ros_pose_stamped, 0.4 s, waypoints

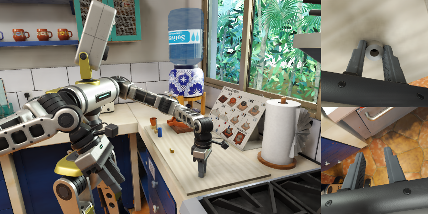R 358 -353 196, 49 13 -87, 25 -97 0, 31. L 533 21 26, 0 0 -100, -17 -99 0, 27. Base. Camera 622 -776 531, -30 92 -27, 95 30 -4
right_pose: {position: {x: 0.3580, y: -0.3526, z: 0.1958}, orientation: {x: -0.958, y: -0.124, z: -0.258, w: 0.032}}
right_gripper: {position: 0.0305}
left_pose: {position: {x: 0.5334, y: 0.0205, z: 0.0260}, orientation: {x: -0.997, y: 0.083, z: 0.002, w: 0.001}}
left_gripper: {position: 0.0269}
base: {forward: 0.0000, left: 0.0000, turn_left: 0.000}

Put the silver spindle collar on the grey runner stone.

right_pose: {position: {x: 0.3579, y: -0.3525, z: 0.1959}, orientation: {x: -0.958, y: -0.124, z: -0.258, w: 0.032}}
left_pose: {position: {x: 0.5132, y: 0.0714, z: 0.0853}, orientation: {x: -0.998, y: 0.055, z: -0.001, w: 0.000}}
left_gripper: {position: 0.0099}
